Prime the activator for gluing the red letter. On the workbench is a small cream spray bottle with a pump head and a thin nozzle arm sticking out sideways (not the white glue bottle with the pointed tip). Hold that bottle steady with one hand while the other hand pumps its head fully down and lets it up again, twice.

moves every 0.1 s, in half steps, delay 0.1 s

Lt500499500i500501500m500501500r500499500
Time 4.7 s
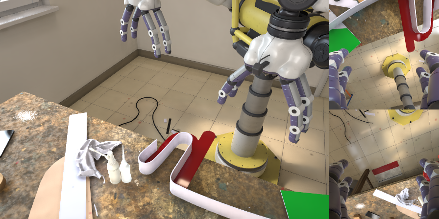C538 R481603499500600500568500427202t529383735i529616735m471616735r471384735e503536614 L573611387500600500432500573202t529617735i529383734m471383734r471617734e682535341

R492500486496498504500 L486500498498502504500t500488500i500512500m500512500r500488500
R482498464490494508500 L466502496496504508500i500512500m500512500r500488500
R472498442486492512500 L448504496494506512500t500489500i500511500m500511500r500489500
R466498428482492516500 L436506494492508514500t500494500i500511500m500511500r500489500
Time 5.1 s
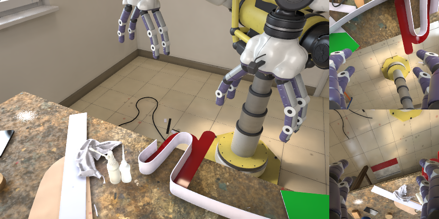C538 R478603493496600495570499429202t529383735i529616735m471616735r471384735e503536612 L568612387497600498434499575185t529605735i529395735m471395735r471605735e680533342

R462498420480490518500 L426508492490510518500t500495500i500511500m500511500r500489500
R458498414476488522500 L420506492490512522500t500495500i500511500m500511500r500489500
R454502406472486524500 L414508492490512524500t500493500i500511500m500511500r500489500
R454502404472486524500 L414508492492512526500t500492500i500511500m500511500r500489500
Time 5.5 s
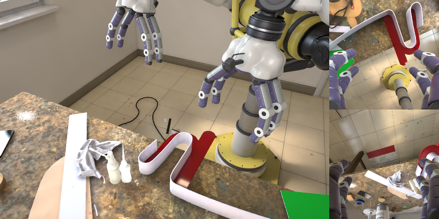C538 R469603474485597481576499435202t529383735i529616735m471616735r471384735e503538606 L551613385485598491440498580166t529598735i529407735m471407735r471593735e672527345

R454504406472488524500 L416510492492512526500t500492500i500511500m500511500r500489500
R454506406470488524500 L416510490490512526500t500492500i500511500m500511500r500489500
R452506406470488524500 L414510490490512526500t500492500i500512500m500512500r500488500
R452508408470488524500 L414512490490512526500t500491500i500512500m500512500r500488500e476512492
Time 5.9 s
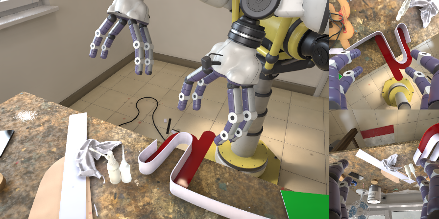C538 R457603450473588460583500444202t529383735i529616735m471616735r471384735e502545598 L529616382468594485449497586138t529586735i529423735m471423735r471577735e662523346

R454510404470486524500 L414514488490512526500t500491500i500512500m500512500r500488500e474514492
R452512404470486524500 L416516490490512526500t500490500i500512500m500512500r500488500
R452514408470488524500 L418516490490512526500t500490500i500512500m500512500r500488500
R452514406468488524500 L416518490490514526500t500490500i500512500m500512500r500488500
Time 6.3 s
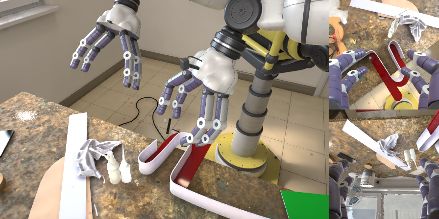C538 R448605431467576445588503452202t529383735i529616735m471616735r471384735e500552593 L512619380455587481456497590115t529576735i529435735m471435735r471565735e656523347

R452516408470488524500e490554480 L418524488490514524500t500490500i500511500m500511500r500489500
R450520408470488524500e492560470 L418526490492512524500t500489500i500505500m500505500r500495500
R454518412470490524500e496558472 L426526490492512524500t500488500i500504500m500504500r500496500
R460518420472490522500 L434528490492512524500t500488500
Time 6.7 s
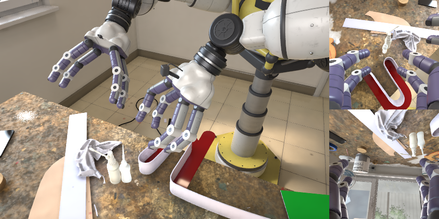C538 R437608410463560428591509460202t529383735i529616735m471616735r471384735e499564585 L492624377441578479465498593091t529563735i529446735m471446735r471554735e646524347

R464516432476492518500 L446530490492510520500t500498499i500507499m500507499r500493499
R466514440478494516500 L454530492494510518500t500490498i500518497m500518497r500482497
R470512450482496514500 L464530494496508516500t500495499i500505499m500505499r500495499
R476510458484496512500 L476530494496506514500t500488499i500510498m500510498r500490498
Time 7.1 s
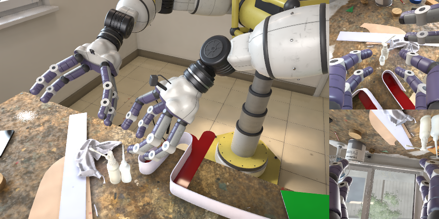C538 R430611395463545418593514466202t529383735i529616735m471616735r471384735e501577575 L480630375431570480471500596069t529552734i529457733m471457733r471543733e638528345

R484506470488498510500 L486522496496504510500t500502501i500489502m500489502r500511502
L494510498
hold
hold
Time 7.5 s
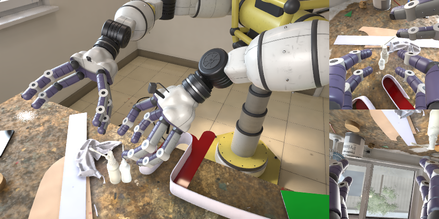C538 R428611389463538415593516467202t529383735i529616735m471616735r471384735e502583570 L477633375427566480473501596075t529551734i529450735m471450735r471550735e636533343

hold
hold
R508502488 L490522498
R514506476 L478546494
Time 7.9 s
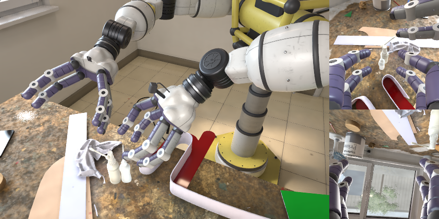C538 R428611389462538415593516466202t529383735i529616735m471616735r471384735e502583571 L477634375427565480473500596078t529552734i529448735m471448735r471552735e636534343

R518516466 L470566490
R516518468 L470568490
R518518472 L474564494
R514522476 L474562492
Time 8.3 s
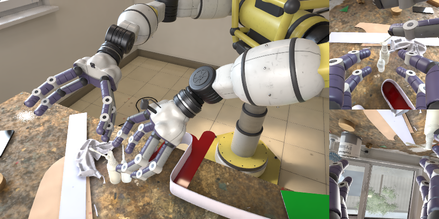C538 R432614383463538415593516467202t529383735i529616735m471616735r471384735e505584565 L471647373428566479473500596078t529552734i529448735m471448735r471552735e627539343

R510524480 L476556494
R508518484 L482542494
R506508492 L492522498
hold
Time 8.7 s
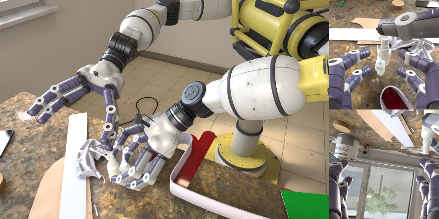C538 R434619379463538415593516466202t529383735i529616735m471616735r471384735e507587561 L466658372428566480473500596078t529552734i529448735m471448735r471552735e619545342

R500500502
hold
hold
hold
Lt500486501i500508501
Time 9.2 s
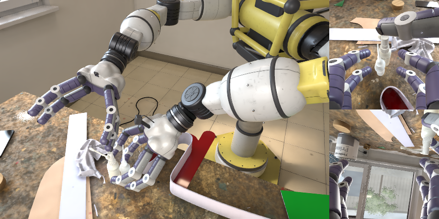C538 R434619379462538415593516466202t529383735i529616735m471616735r471384735e507587561 L466658372427566480473500596078t529552734i529448735m471448735r471552735e619546342

hold
Lt500485501i500508501
Lt500487499i500509500
Li500510500
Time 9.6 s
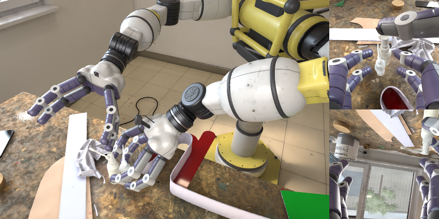C538 R434619379463538415593516466202t529383735i529616735m471616735r471384735e507587561 L466658372427566480473500596055t529536736i529456736m471448735r471552735e619546342

Li500510500
Li500510499
Li500510499
hold
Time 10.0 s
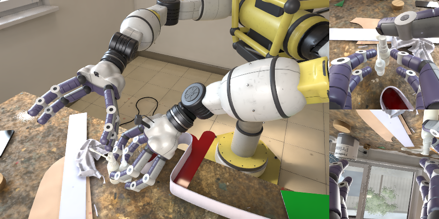C538 R434619379463538415593516466202t529383735i529616735m471616735r471384735e507587561 L466658372427566480473500596034t529529734i529469735m471448735r471552735e619546342

Li500507499
Lt500498500i500510498
Lt500497500i500512497
R500502500 Lt500495499i500513496
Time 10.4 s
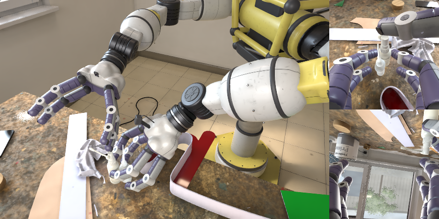C538 R434619379463538415593516466202t529383735i529616735m471616735r471384735e507587561 L466658372427566480473500596032t529531735i529473735m471448735r471552735e619546342

R502510500 Lt500492499
R502518498 Lt500490497i500511496
R502526498500500504500
R502528500502500508500
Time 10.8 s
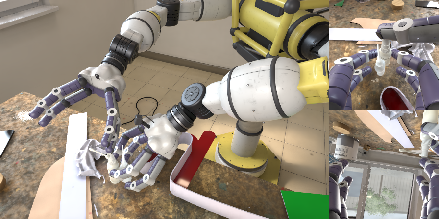C538 R434622379462538415593517466202t529383735i529616735m471616735r471384735e507588561 L466658372427566480473500596031t529530736i529474735m471448735r471552735e619546342

R500528500504500508500e502502500
R498530500504500510500e502498500
R498526500e500502498
R496526500
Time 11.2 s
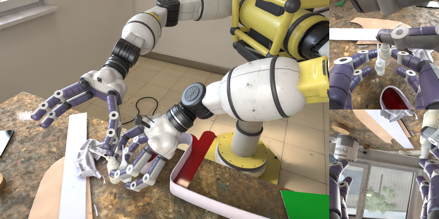C538 R435624379462536415592517466202t529383735i529615735m471616735r471384735e506588561 L466658372427566480473500596031t529530735i529473735m471448735r471552735e619545342

Ri500502499
Ri500503499
R496520498i500504499
R496510498508500510500
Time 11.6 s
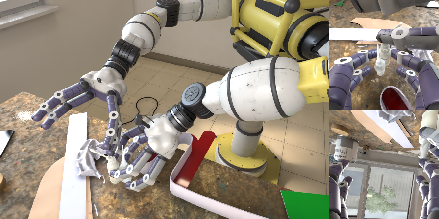C538 R435624379462536415593515466202t529383735i529615735m471616735r471384735e506589562 L466658372427566480473500596031t529530735i529473735m471448735r471552735e619545342

R496500498506500506500i500504499
R496486498504498506500i500504499
R498478498504498506500
R500482498i500503499
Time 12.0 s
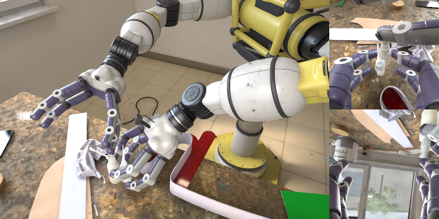C538 R435622379463537415593514466202t529383735i529618735m471616735r471384735e506588561 L466658372427566480473500596031t529530735i529473735m471448735r471552735e619545342

R500492498i500499500 L500500500
R498514500502500504500
R498530500502500506500i500498500
R500532500502500510500i500499500
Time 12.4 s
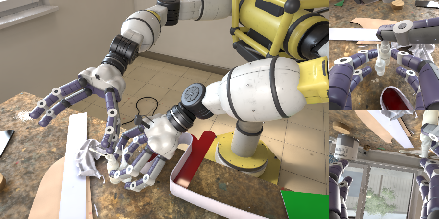C538 R434622379462538415593517467202t529383735i529618734m471616735r471384735e507587561 L466658372427566480473500596031t529530735i529473735m471448735r471552735e619545342

R500532500504500510500
R498528500
hold
R494514498506500508500e504494492
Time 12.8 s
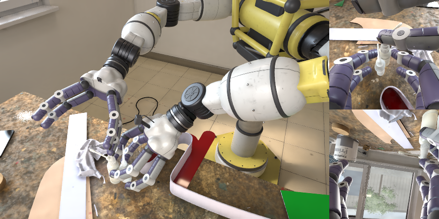C538 R435624379462536415593516466202t529383735i529615735m471616735r471384735e506589561 L466658372427566480473500596031t529529735i529473735m471448735r471552735e619545342

R494500498504500506500i500502500e504486494
R496486498504500506500
R498476498504500504500i500502500
R500470496
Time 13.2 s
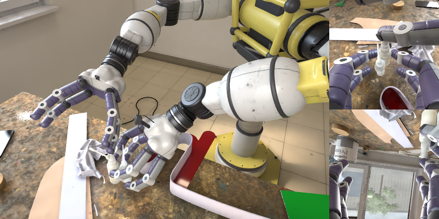C538 R435622379463538415593515466202t529383735i529617735m471616735r471384735e506587561 L466658372427566480473500596031t529529735i529473735m471448735r471552735e619545342

R498468498
R498480500i500499500
hold
hold
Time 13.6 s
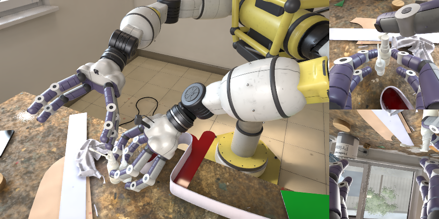C538 R434617379463538415593516466202t529383735i529617735m471616735r471384735e507584560 L466658372427566480473500596031t529529735i529473735m471448735r471552735e619545342

hold
R496494512 Lt500499499i500501499
R490486526 Lt500499500i500501500
R484478540 Lt500501500i500499500m500499500r500501500
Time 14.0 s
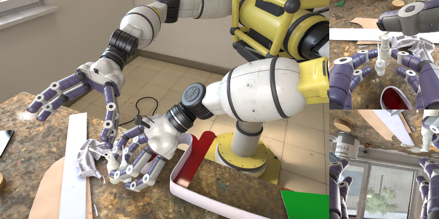C538 R434616380462538415593517466202t529383735i529617735m471616735r471384735e507584561 L466658372427566480473500596032t529530735i529472735m471448735r471552735e619545342

R484478544 L500498500t500503500i500498500m500496500r500504500
R482474552 L508484502t500505500i500496500m500494500r500506500
R480470556 L516464504t500523499i500473499m500485500r500515500
R480466558e480478558 L528438508t500520499i500477499m500490500r500510500
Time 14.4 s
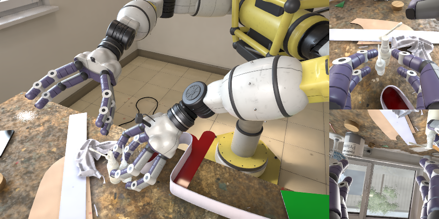C538 R430611391462537416592517465202t529383735i529617735m471616735r471384735e502581571 L467656372427565480473500596040t529535735i529469735m471444735r471556735e620545342

R480470556 L536420510t500514499i500483499m500496500r500504500
R478472556 L540410510m500505500r500495500
R478468556 L540404512m500508500r500492500
R482472550 L540408512t500499500m500510500r500490500
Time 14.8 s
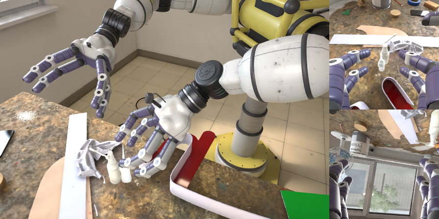C538 R425604403462537415592517466202t529383735i529617735m471616735r471384735e497577583 L475638374426565480474500597079t529552734i529448735m471439735r471561735e632538341

R486478540 L536416510m500508500r500492500
R490486528 L528436508
R490490520 L520454504
R496494510 L510478504
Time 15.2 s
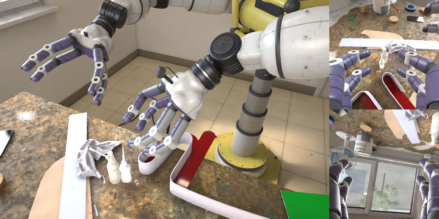C538 R422599411462537415593517466202t529383735i529617735m471616735r471384735e495575592 L483621376427565480474500596078t529552734i529448735m471447735r471553735e644531343

hold
R500502498
hold
hold
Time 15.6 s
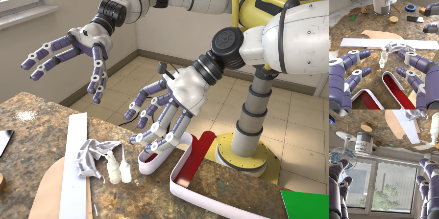C538 R421599412463538415593516466202t529383735i529617735m471616735r471384735e495575593 L483620376427566480473500596078t529552734i529448735m471448735r471552735e646529344

hold
hold
hold
hold
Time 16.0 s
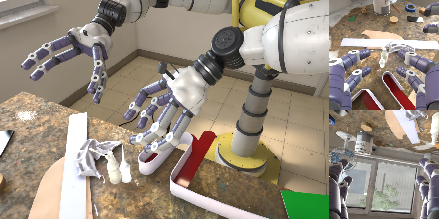C538 R421599412462538415593516466202t529383735i529617735m471616735r471384735e495575593 L483620376427566480473500596078t529552734i529448735m471448735r471552735e646529344

hold
hold
hold
hold
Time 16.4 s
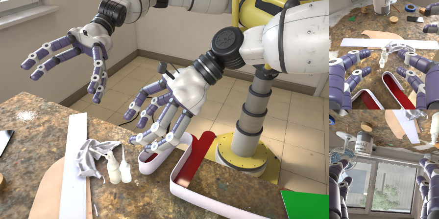C538 R421599412462538415593516466202t529383735i529617735m471616735r471384735e495575593 L483620376427566480473500596078t529552734i529448735m471448735r471552735e646529344

done
